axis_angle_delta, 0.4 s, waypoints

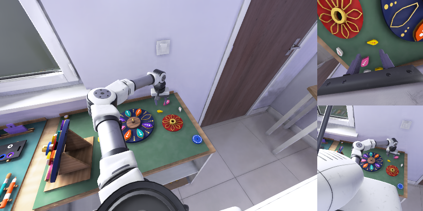R 830 -234 844, 5 -9 -99, 26 96 -7, 52. Base. Camera 247 -25 1438, 67 -22 -71, -31 -95 0

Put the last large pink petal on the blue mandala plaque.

position: 4.6 -4.7 -1.2; rotation: -0.08 -0.26 -0.96 36.7
base: 0.0 0.0 0.0
